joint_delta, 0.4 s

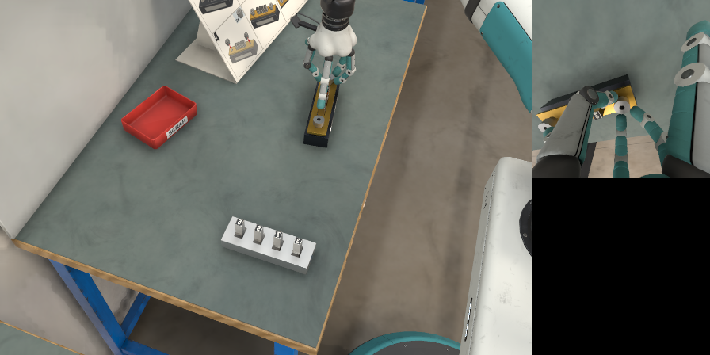R joints 49 70 61 0 49 107, 503 -512 923, 0 0 -100, -91 -41 0, 29, tips 0 -22 147, 113 -37 129, 13 19 147, -13 18 147, -110 -35 132. Torso joints 863. Base. Camera 305 443 1783, 21 -57 -80, -94 -35 0

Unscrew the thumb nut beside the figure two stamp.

R500501498499500870501t500501500i500500500m499499500r500499500l496499496 B500500500
